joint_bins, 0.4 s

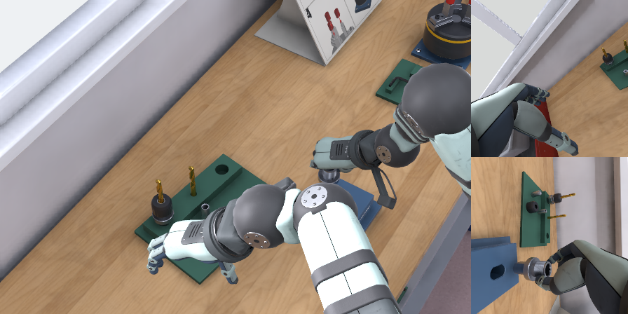R joints 144 -1 -46 134 -35 27 -51, 423 -414 127, 9 -46 -89, 98 19 0, 11, tips 12 24 104, 12 58 105, 5 38 53, -8 36 47. L joints 152 -2 58 84 60 -28 -4, 509 -18 347, 0 0 -100, -100 0 0, 81, tips 13 10 103, 18 -89 104, 3 -89 105, -11 -90 102. Torso joints 730. Base. Camera 258 470 1229, 23 -59 -77, -94 -35 -1

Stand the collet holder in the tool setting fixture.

132 142 114 141 103 129 86 0 128 128 128 128 128 128 128 128 128 128 128 128 128 128 128 128 128 128 128 255 128 128 128 128 128 128 128 128 128 128 128 128 128 128 128 128
